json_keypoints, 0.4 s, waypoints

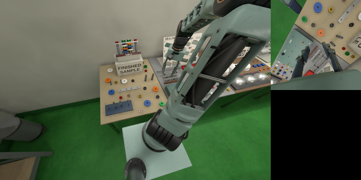R 405 -227 227, -2 0 -100, 61 79 -1, 55. Base. Camera -11 119 704, 54 -13 -83, -23 -97 0
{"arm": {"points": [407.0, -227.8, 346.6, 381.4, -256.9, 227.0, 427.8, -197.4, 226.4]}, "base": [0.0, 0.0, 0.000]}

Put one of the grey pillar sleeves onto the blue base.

{"arm": {"points": [490.8, -198.3, 298.2, 460.8, -205.2, 178.6, 517.2, -191.5, 177.8]}, "base": [-0.1, 0.3, 0.000]}
